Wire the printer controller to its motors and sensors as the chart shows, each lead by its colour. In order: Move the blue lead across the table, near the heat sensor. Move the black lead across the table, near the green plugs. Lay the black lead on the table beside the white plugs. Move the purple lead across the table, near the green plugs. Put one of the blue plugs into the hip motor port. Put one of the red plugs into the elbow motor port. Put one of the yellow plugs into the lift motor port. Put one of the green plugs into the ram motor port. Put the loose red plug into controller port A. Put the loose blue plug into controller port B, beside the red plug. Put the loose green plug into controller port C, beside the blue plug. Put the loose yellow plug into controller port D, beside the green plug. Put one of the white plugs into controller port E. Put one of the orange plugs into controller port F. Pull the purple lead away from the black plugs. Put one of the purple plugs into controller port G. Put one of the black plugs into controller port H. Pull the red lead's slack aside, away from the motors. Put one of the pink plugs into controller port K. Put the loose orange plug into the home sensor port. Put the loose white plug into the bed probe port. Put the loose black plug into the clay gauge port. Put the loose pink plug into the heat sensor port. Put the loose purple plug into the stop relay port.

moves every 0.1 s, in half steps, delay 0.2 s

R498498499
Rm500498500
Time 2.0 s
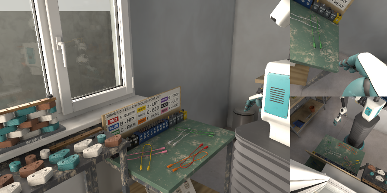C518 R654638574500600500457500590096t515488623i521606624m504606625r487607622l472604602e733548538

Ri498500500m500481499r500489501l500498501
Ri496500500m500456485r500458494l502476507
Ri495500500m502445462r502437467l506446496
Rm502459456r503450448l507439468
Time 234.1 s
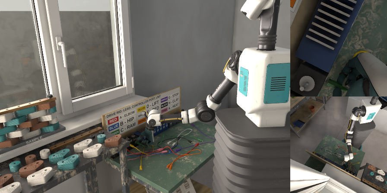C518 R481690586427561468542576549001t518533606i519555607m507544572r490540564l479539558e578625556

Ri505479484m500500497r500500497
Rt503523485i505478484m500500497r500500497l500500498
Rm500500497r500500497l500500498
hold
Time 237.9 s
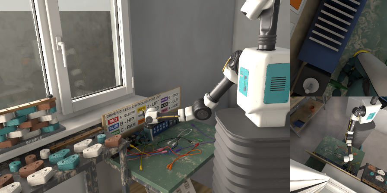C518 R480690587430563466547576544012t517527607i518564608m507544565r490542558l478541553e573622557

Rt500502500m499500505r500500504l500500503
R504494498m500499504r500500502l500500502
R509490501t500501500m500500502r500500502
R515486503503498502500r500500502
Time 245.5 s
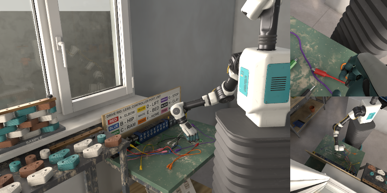C518 R567687586506598521574509434011t517529606i517566608m506544574r490540566l479539560e614613587

R519516501501494488500
R509508501
R503502500
hold
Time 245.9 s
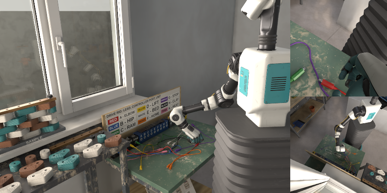C518 R572691587516596522581500441011t517529606i517566608m506544574r490540566l479539560e612616584

hold
hold
R506506499
R512516501500504500500
R516526501
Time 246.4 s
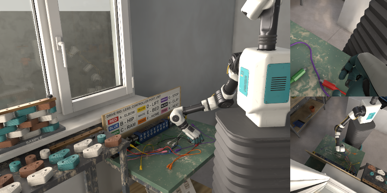C518 R572691587516596522581500441011t517529606i517566608m506544574r490540566l479539560e612616584

R513526502500504500500
R509524501
R504518501
hold
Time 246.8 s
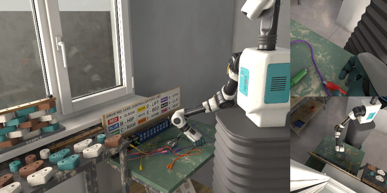C518 R575697588517596522579500439011t517529606i517566608m506544574r490540566l479539560e613617582

hold
hold
hold
R499500502t500505500i501494500
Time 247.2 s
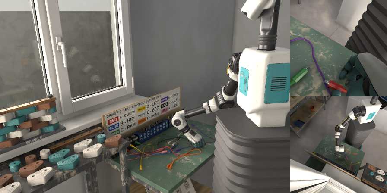C518 R576698588517596522579500439011t518528606i517566608m506544574r490540566l479539560e613618582

R497500505
R496500502i501494500
R498500499i500494499
Ri500494499
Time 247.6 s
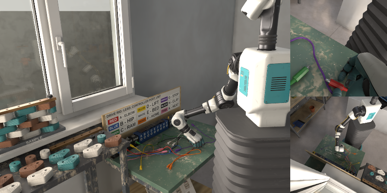C518 R575698589516596522579500439005t517532606i518560608m506544574r490540566l479539560e612618582

Rt499502500i500497500
Rt500503498i501495497
Rt501513493i503486492m500500498r500500498l500501498
Rt503522487i505479485m500500497r500500497l501500497
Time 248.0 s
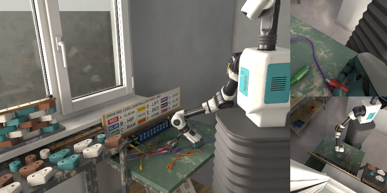C518 R575699588516596522579500439002t518533606i518557608m506544574r490540566l479539560e612618582

R498492499t503523486i505478484m500500497r500500497l501500497
R495480497m500500497r500500497l501501497
R479468495497494508500t502523485m500500497r500500497l501500498
R454458490490486518500i505478483m500500497r500500497l500500498
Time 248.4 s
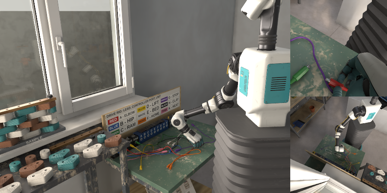C518 R574697588517596522579500439000t518535606i519555608m506544570r490540563l479540556e612618582

R426458487486474527500m500500497r500500497l500500498
R402464483482462536500
R396474481483454542500m500500497r500501497l500501498
R401484485486450544500
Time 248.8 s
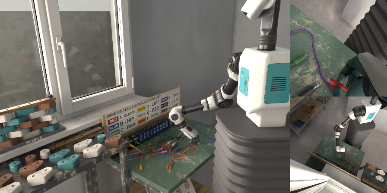C518 R561691586497599514587509452000t518535606i519556608m506544567r490540559l479540554e610616584

R411492487489448544500
R416494488493446541500m500501498r499501499l500501499
R416494488496444541500
R411490487501444540500
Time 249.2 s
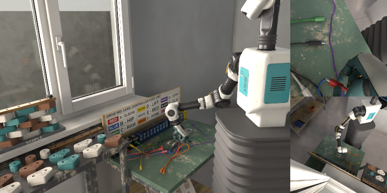C518 R541689583466594499593533483000t518535606i519556608m506544564r490541557l479541552e607616584

R412488490507444539500r500502499
R411484491510444538500
R417482493514446536500
R420480496518446534500
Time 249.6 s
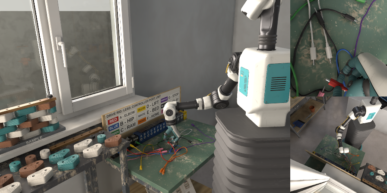C518 R523687581446582484580556518000t518535606i519556608m506545563r490543556l478542551e605617582

R428482501519452528500
R435488509518462523500
R449494513513476516500
R465500515509488509500
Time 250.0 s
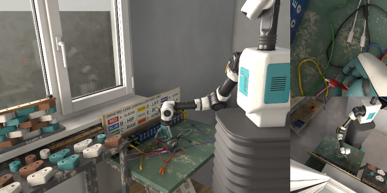C518 R508683581437573474557566548000t518535606i519556608m506545563r490543556l478542551e601619580

R482500512503496502500
hold
hold
hold
